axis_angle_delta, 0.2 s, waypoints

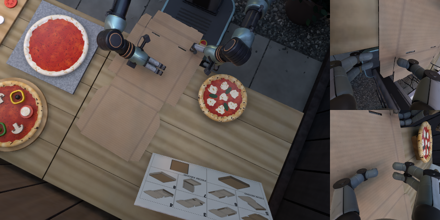R 564 36 29, -13 69 -71, 25 72 65, 28, tips 0 -23 129, 12 23 131, -12 23 131. L 443 160 2, -4 -47 -88, -8 -88 47, 49, tips 0 33 131, 12 -32 132, -12 -33 134. Base. Camera 853 206 1086, -14 -7 -99, -44 90 0

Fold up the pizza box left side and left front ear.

right position: 0.0 -0.1 -0.4; rotation: 0.93 -0.20 0.32 0.6; gripper: 3.4; thumb: 0.0 -0.6 0.2; index: 0.0 0.0 0.0; middle: 0.0 0.0 0.0
left position: 0.1 0.0 0.0; rotation: -0.49 0.86 -0.13 0.1; gripper: 5.0; thumb: 0.0 0.1 0.0; index: 0.0 -0.1 0.0; middle: 0.0 0.1 -0.2
base: 0.0 0.0 0.0
